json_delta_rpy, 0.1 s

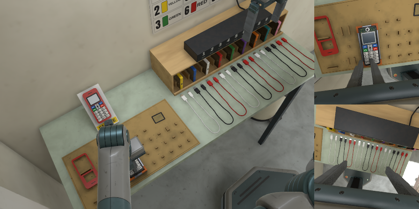R 515 -93 275, 0 0 -100, 0 -100 0, 128. L 465 515 45, 0 0 -100, -9 -100 0, 22. Base. Camera 155 559 904, 46 -27 -85, -60 -80 -7

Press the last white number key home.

{"left": {"position": {"x": 16.6, "y": 18.2, "z": 1.3}, "rotation": {"roll": 0.9, "pitch": -0.2, "yaw": 0.2}}}
